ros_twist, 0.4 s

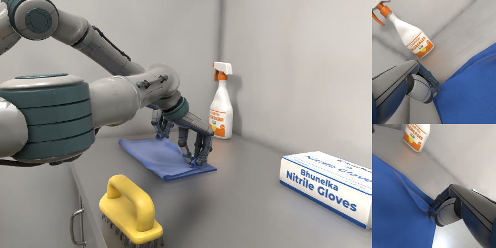R 653 168 29, 0 1 -100, 99 16 0, 2, tips 17 42 122, 21 62 123, 3 55 124, -12 52 120, -27 54 107. L 649 426 28, 0 0 -100, -99 -17 0, 0, tips 16 -44 120, 21 -58 122, 5 -55 121, -12 -52 120, -27 -54 107. Camera 378 -497 276, 35 91 -21, 94 -35 3

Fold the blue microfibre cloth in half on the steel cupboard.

right_twist: {linear: {x: 0.001, y: -0.002, z: 0.002}, angular: {x: 0.00, y: 0.00, z: 0.00}}
right_gripper: {position: 0.000}
right_thumb: {thumb_x: 0.000, thumb_y: 0.000, thumb_z: 0.000}
right_index: {index_x: 0.000, index_y: 0.000, index_z: 0.000}
right_middle: {middle_x: 0.000, middle_y: 0.000, middle_z: 0.000}
right_ring: {ring_x: 0.000, ring_y: 0.000, ring_z: 0.000}
right_little: {little_x: 0.000, little_y: 0.000, little_z: 0.000}
left_twist: {linear: {x: -0.002, y: 0.010, z: 0.013}, angular: {x: 0.00, y: 0.00, z: 0.00}}
left_gripper: {position: 0.000}
left_thumb: {thumb_x: 0.000, thumb_y: 0.000, thumb_z: 0.000}
left_index: {index_x: 0.000, index_y: 0.000, index_z: 0.000}
left_middle: {middle_x: 0.000, middle_y: 0.000, middle_z: 0.000}
left_ring: {ring_x: 0.000, ring_y: 0.000, ring_z: 0.000}
left_little: {little_x: 0.000, little_y: 0.000, little_z: 0.000}
